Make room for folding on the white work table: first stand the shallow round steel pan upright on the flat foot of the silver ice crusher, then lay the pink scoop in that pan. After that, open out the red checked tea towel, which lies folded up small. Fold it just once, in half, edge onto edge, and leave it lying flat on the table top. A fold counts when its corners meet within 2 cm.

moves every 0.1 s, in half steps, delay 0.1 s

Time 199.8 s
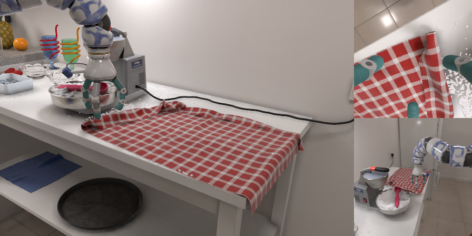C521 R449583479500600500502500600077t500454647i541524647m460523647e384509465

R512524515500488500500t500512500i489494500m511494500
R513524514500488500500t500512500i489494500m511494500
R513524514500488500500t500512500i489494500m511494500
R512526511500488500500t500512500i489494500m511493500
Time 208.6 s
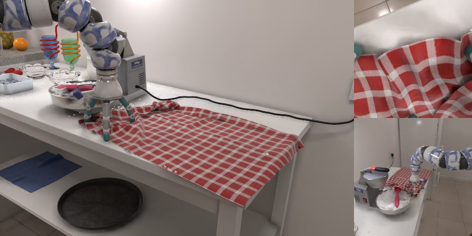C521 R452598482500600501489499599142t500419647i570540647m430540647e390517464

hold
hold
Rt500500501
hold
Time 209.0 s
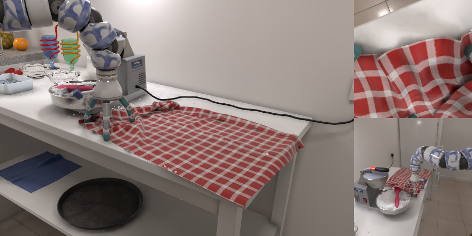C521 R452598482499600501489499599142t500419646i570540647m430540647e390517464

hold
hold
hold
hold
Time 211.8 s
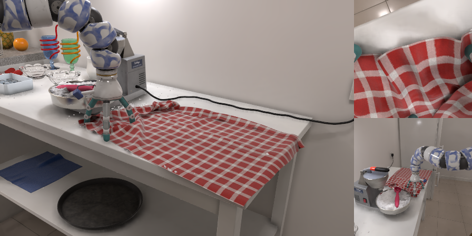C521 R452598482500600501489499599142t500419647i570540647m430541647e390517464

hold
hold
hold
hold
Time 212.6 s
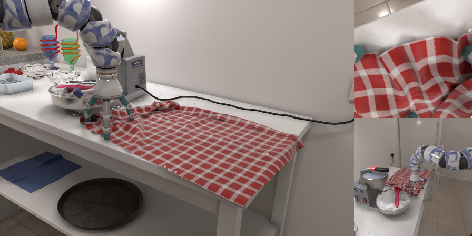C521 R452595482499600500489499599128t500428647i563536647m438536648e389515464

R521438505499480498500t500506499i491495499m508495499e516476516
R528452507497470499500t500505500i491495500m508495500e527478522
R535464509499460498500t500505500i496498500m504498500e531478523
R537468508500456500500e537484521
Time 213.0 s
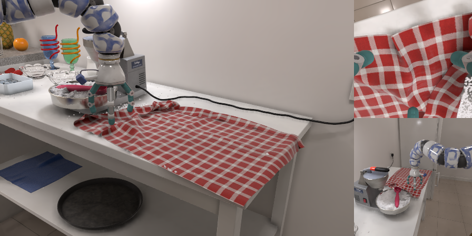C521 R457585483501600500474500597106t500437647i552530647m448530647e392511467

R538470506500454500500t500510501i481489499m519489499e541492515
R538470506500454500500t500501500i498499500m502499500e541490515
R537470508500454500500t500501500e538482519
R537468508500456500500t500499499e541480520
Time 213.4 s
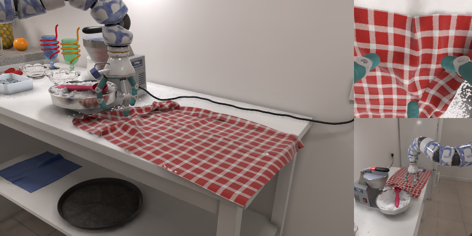C521 R463581485500600500450500587095t500441647i546527647m453527647e399509470

R539468508500456500500e541478520
R538468506500456500500e539474520
R538470506500454500500e539480516
R538470506500454500500e541486513
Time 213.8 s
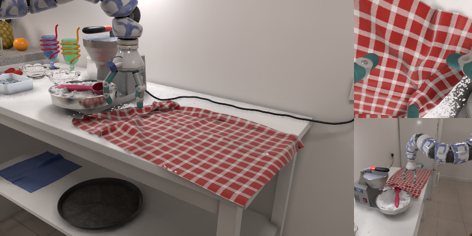C521 R469576486500600500432500574099t500442646i550529647m450529647e405505473

R538470506502458499500e538482512
R534472507502462499500e537476515
R525476506502468499500e527476512
R518482502499476498500e520488508
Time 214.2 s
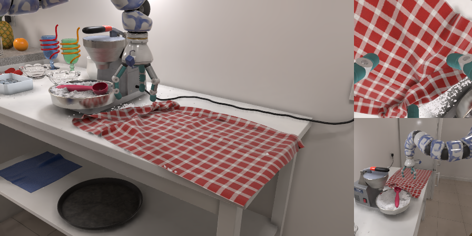C521 R476572487500600501417499556099t500442646i550529647m450529647e411502475

R510490503500484500500e512494504
hold
hold
hold
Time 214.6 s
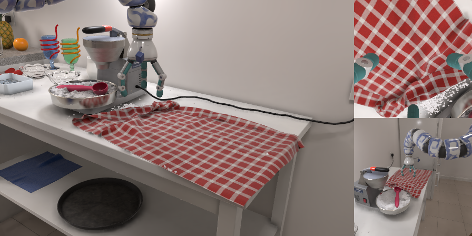C521 R478571488500600500412500548099t500442646i550529647m450529647e413501476

hold
hold
hold
R496498499
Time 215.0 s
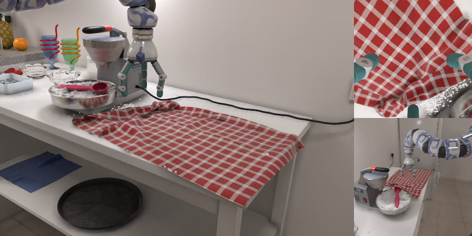C521 R478571488500600501412500548099t500442646i550529647m450529647e413501476

hold
hold
hold
hold
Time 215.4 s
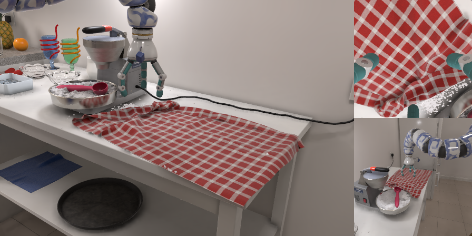C521 R477571488500600501412499548099t500442646i550529647m450529647e413501476

R497500499
R497510499e499512498
R497526499e498528501
R496544499e498546501
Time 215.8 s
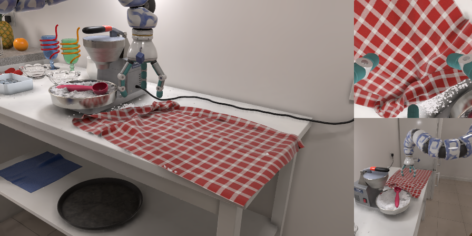C521 R477572487500600501412499548099t500442646i550529647m450529647e413503476

R496560499e497560499
R498568501e499566498
R497568499e499566498
R498558501e500560500
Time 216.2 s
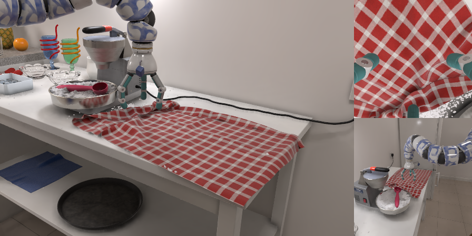C521 R477584487500600500412499548099t500442646i550529647m450529647e413513476

R497542499e499550503
R498522501
hold
hold
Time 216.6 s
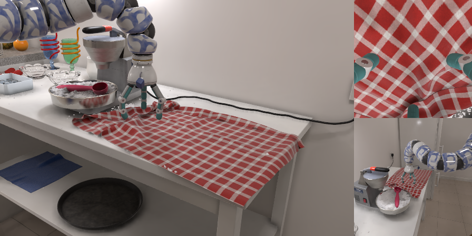C521 R477588488500600501412499548099t500442646i550529647m450529647e413519476

hold
R517498494499500496500t500509500i494497500m506496500
R537496489497498491500t500514500i490494500m510494500
R554494485494498489500i490494500m510494500
R562494485494496487500t500511500i490494500m510494500
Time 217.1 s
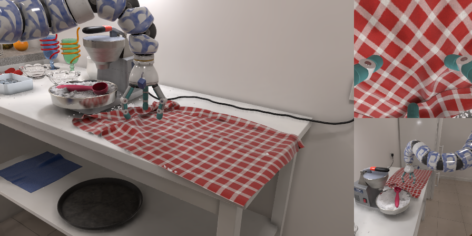C521 R481588487502600500412502547082t500453647i543525647m457525647e415520476

R568492483495496485500t500511500i490494500m510494500
R570490482495496485500t500511500i490494500m510494500e539506495
R570490482495496485500t500512500i489494500m511494500e537502496
R570490482495496485500t500512500i489494500m511494500e538494500
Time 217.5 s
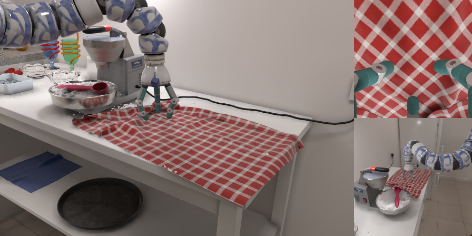C521 R494587484510599496411511545051t500468647i530517647m470517647e422522475

R570490482495496485500t500512500i489493500m511494500e536488500
R568490483495496485500t500512500i489493500m511493500e535492498
R568490483495496485500t500501500i496498499m504498499e537498496
R568490483495496485500t500509496i487493494m513492494
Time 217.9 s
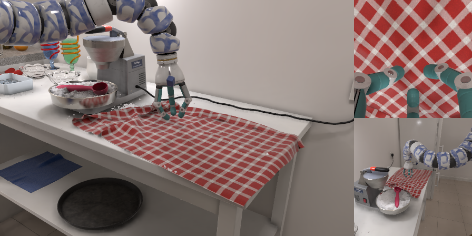C521 R504586481517598493411518542025t500481647i518510647m481511647e428521475

R568492483495496485500t500504500i495497500m505497500
R566494483495496485500t500510496i488493494m512493494
R569496485495496487500t500519490i477487484m523487484
R567496485495496487500t500502500i497498499m503498499
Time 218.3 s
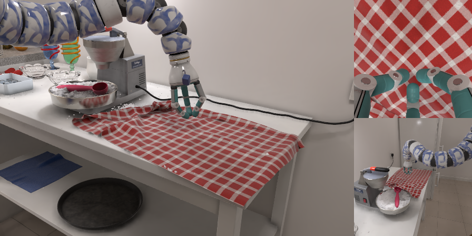C521 R518585478525596490412527539000t500492642i506503641m494503641e435522473

R569494487495496487500t500500501i498499500m502499500
R569494487497496484500t500494503i506504504m494504504
R572496488495496485500t500495503i506504504m494504504
R570498488495496487500
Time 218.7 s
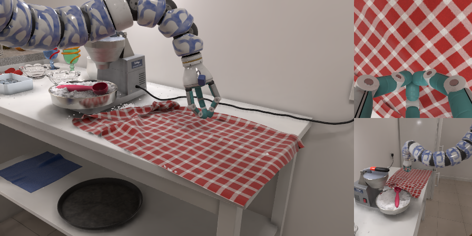C521 R530585476532594487414535537008t500487646i510506645m490506645e442524471

R569500493495496487500t500498501
R569500491497496486500e547502484
R569502491497496486500e545504482
R569502493498496488500
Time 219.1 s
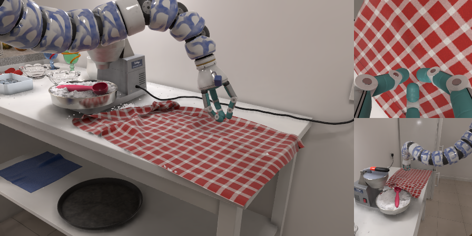C521 R542585475539591485416541534014t500485647i513507647m487507647e450525468

R569502493496496489500
R573498492495496487500
R569500493495496487500
R569502491496496489500
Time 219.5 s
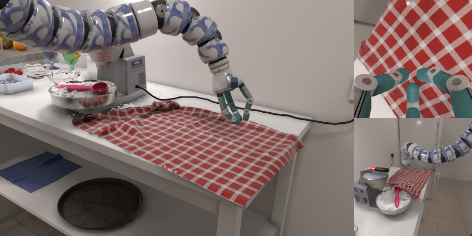C521 R553585474544588484417547531014t500485647i513507647m487507647e459526465

R569502491498496488500
R570500495498496488500
R570502495497496486500
R569502493497496486500
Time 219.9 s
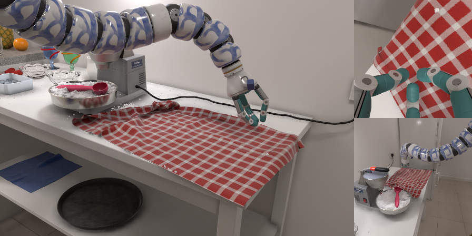C521 R565586473550585482420553529014t500485647i513507647m487507647e468526462

R569502493495496487500
R568500495496496489500
R565498492496496489500
R553502494499496490500
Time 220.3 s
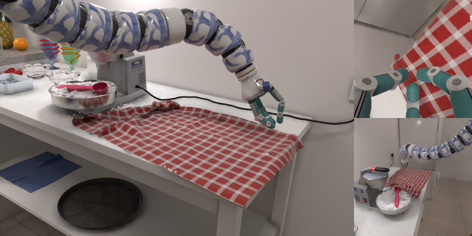C521 R577587471556581481423559526014t500485647i513507647m487507647e477525459

R537498496
R518496498
hold
hold
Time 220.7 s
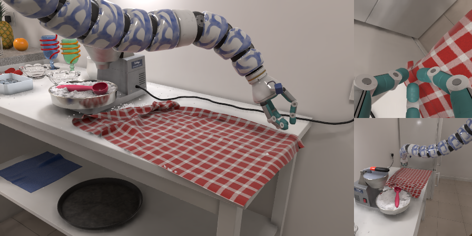C521 R584587471559579481425562524014t500485647i513507647m487507647e481525457

R506510504503498501500
R514522510504500501500
R522532514505500502500
R522534516507500502500
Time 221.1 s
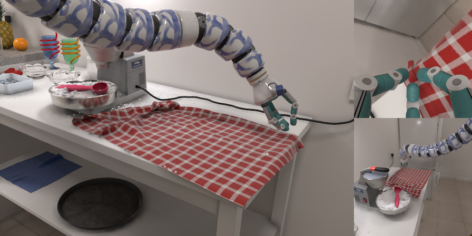C521 R585590472558579482425561525014t500485647i513507647m487507647e485524456

R517532513508498504500
R511526507
R503526501
R498524501
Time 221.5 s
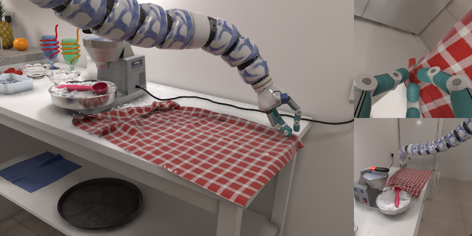C521 R588595474557581484424559526014t500485647i513507647m487507647e490522455

R498514501502500499500
hold
hold
Ri501502501m499503501
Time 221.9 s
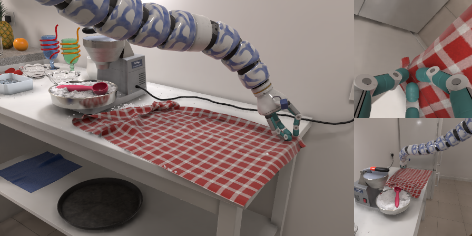C521 R588598474557581485424559527012t500485647i512505646m488505646e491522454

Ri501503501
R497502499i501504501
Rt500494500i507507501m493507501
R501500504498500501500t500482500i519515501m480515501
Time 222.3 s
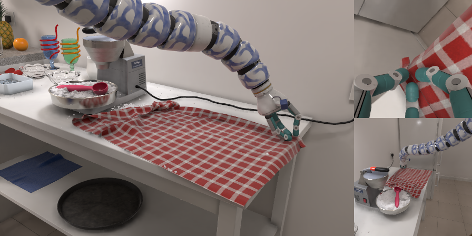C521 R588598474557581485424559527012t500485647i512505646m488506646e491522454

R505500507t500472500i533523499m466523499
R503500509496500501500t500466500i547530497m453530497
R502502506t500474500i549531494m452530494e525474504
R501508504i545529492m458528492e525478504
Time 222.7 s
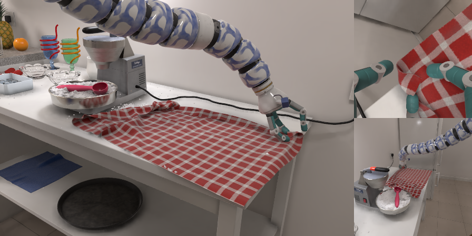C521 R590596475558580485424560526072t500451647i535519643m462521644e493519456

R503512501i539527491m465524491
R499516503i529524492m478519493
R496518501i521519495m490512497
R497518503498500501500i512519498m498508501
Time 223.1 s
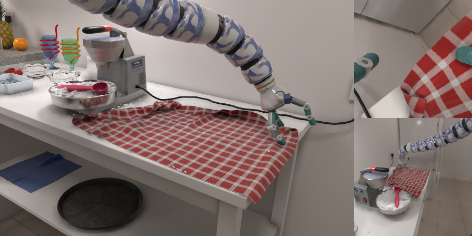C521 R591595477557581484424559526127t500442647i567531639m428538639e497515456

R499518503i507517500m504506503
R501518502i501516502m510504505
R500518500497502499500i496514503m513502506
R499520498i490512503m516499506
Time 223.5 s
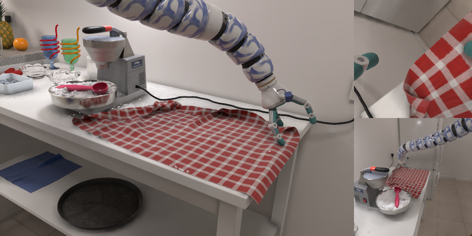C521 R592594478556581484422558525132t500441647i573535642m430540642e499511457

R500522500i485510503m519497506
R500520500i481508503m522496505
R503520501i476507504m524496505
R504518505i472506504m523498503
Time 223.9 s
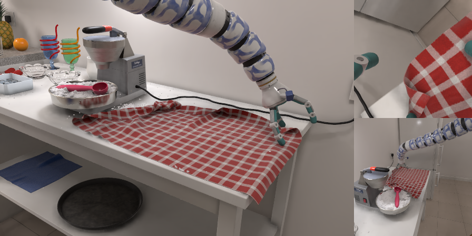C521 R592594478555582483422557525123t500441647i573536643m440532646e502508458

R505518507i470502504m518501501
R503518508i469502503m512503500
R503516508i471503502m506504500
R505514507i475505501m502506501
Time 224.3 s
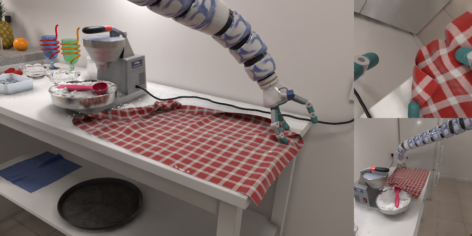C521 R593594479555582482422558524097t500442647i554530646m458526647e504505461

R504512505m499507500
R504512505m495507501
R502512506i494509500m492507500
R503512508i497510500m490507500
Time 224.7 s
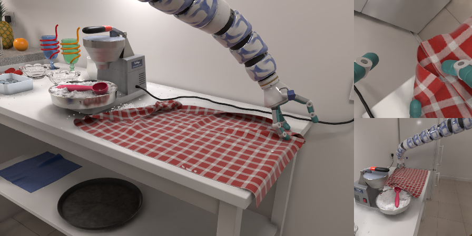C521 R594594480555581483423558525087t500441647i538529646m461527647e505503463

R502510506i500511500m488508500
R500510506i504509501m487508500
R498510505i505508501m488507500
Ri506508501m490507499e480532509
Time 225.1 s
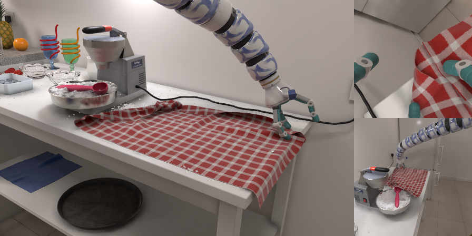C521 R595594481556581483423558525095t500441647i541531646m452529647e505502466

Ri507508500m492507498e477538502
Ri507510500e478538499
R493510498i507509500m496505499e487532494
Ri508509500e490524495
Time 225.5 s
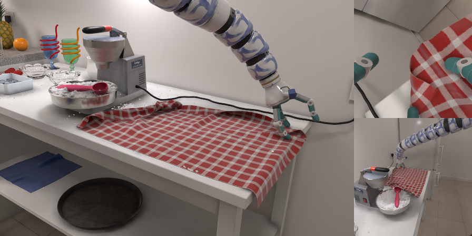C521 R595594481555581483423558525101t500441647i544531647m445532646e504504467

R493510498i510509499m499504500e492520496
R494510496i511509499m500504500e495518498
Ri512510499m500504500e495516498
Ri512510499m501504501e497516497
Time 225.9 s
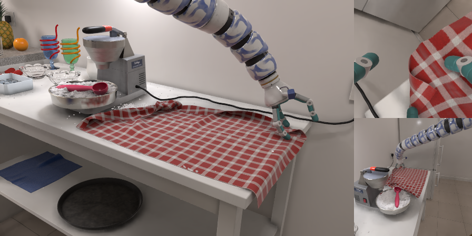C521 R595594482556581483423558525101t500442647i546529647m446530646e503505466

R495510493i513511498m501504500e496512499
Ri514511498e496512499
Ri514511498m502504500
R495508493
